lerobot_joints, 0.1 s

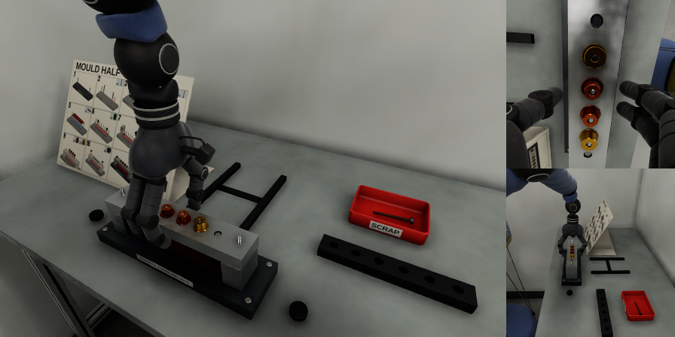R joints 122 33 -116 129 -68 17 2, 582 -123 98, -3 0 -100, -100 0 3, 72, tips 0 -48 177, 15 47 178, -15 47 178. Torso joints 606. Base. Camera 319 -420 435, 74 40 -54, 47 -88 -1
{"j1.pos": 121.5, "j2.pos": 33.4, "j3.pos": -116.4, "j4.pos": 128.7, "j5.pos": -67.9, "j6.pos": 16.6, "j7.pos": 2.3, "grip.pos": 48, "thumb_x.pos": 0.0, "thumb_y.pos": -47.9, "thumb_z.pos": 176.5, "index_x.pos": 15.2, "index_y.pos": 47.0, "index_z.pos": 178.4, "middle_x.pos": -15.2, "middle_y.pos": 47.1, "middle_z.pos": 178.2, "t1.pos": 605.7, "forward.pos": 0.0, "left.pos": 0.0, "turn_left.pos": 0.0}

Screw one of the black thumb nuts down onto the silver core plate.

{"j1.pos": 123.6, "j2.pos": 33.7, "j3.pos": -115.0, "j4.pos": 128.6, "j5.pos": -69.2, "j6.pos": 19.1, "j7.pos": 1.8, "grip.pos": 47, "thumb_x.pos": 0.0, "thumb_y.pos": -48.1, "thumb_z.pos": 176.3, "index_x.pos": 15.2, "index_y.pos": 46.6, "index_z.pos": 178.4, "middle_x.pos": -15.2, "middle_y.pos": 46.7, "middle_z.pos": 178.2, "t1.pos": 605.8, "forward.pos": 0.0, "left.pos": 0.0, "turn_left.pos": 0.0}
